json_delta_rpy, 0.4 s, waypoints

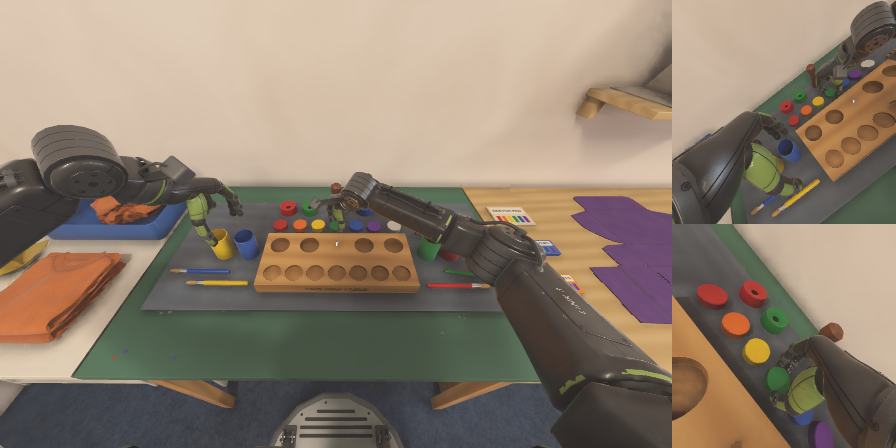R 606 -2 30, -1 0 -100, 94 35 -1, 34, tips 15 20 124, 24 69 125, 6 69 125, -10 43 56, -22 42 51. L 428 229 205, -5 -16 -99, -98 18 2, 71, tips 15 -3 124, 24 -89 126, 6 -89 125, -10 -40 65, -22 -39 60. Base. Head 0 45. Camera 104 1 531, 71 0 -71, 0 -100 0

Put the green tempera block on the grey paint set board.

{"right": {"position": {"x": -0.1, "y": 0.0, "z": 4.7}, "rotation": {"roll": 0.0, "pitch": -0.3, "yaw": -0.1}, "grip": 0.21, "thumb": {"thumb_x": -0.1, "thumb_y": 1.9, "thumb_z": -0.5}, "index": {"index_x": -0.6, "index_y": -1.0, "index_z": -0.5}, "middle": {"middle_x": 0.0, "middle_y": -1.0, "middle_z": -0.6}, "ring": {"ring_x": -0.5, "ring_y": -0.5, "ring_z": 0.5}, "little": {"little_x": 0.9, "little_y": -1.1, "little_z": 1.3}}, "left": {"position": {"x": 0.6, "y": 0.8, "z": -0.1}, "rotation": {"roll": 0.1, "pitch": 0.2, "yaw": -0.1}, "thumb": {"thumb_x": 0.1, "thumb_y": 0.6, "thumb_z": 0.0}, "index": {"index_x": 0.0, "index_y": -0.7, "index_z": -0.1}, "middle": {"middle_x": 0.0, "middle_y": -0.2, "middle_z": 0.0}, "ring": {"ring_x": -0.1, "ring_y": -0.1, "ring_z": -0.4}, "little": {"little_x": 0.3, "little_y": -0.3, "little_z": -1.0}}, "base": {"forward": 0.4, "left": -0.3, "turn_left": -0.1}, "head": {"pan": -0.2, "tilt": -0.1}}
